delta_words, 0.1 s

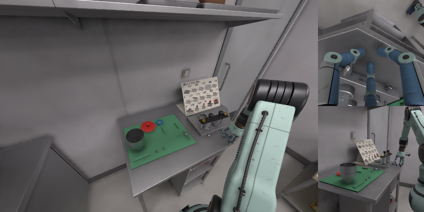R 499 641 470, -4 100 9, -92 0 -39, 28, tips 0 -22 146, 19 11 147, -20 11 147. Base. Camera 665, 0 60 80, 100 0 0

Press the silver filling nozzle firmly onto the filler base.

R away 1 tipaway 0 close 1t500501500i500500500m500500500 B500500500
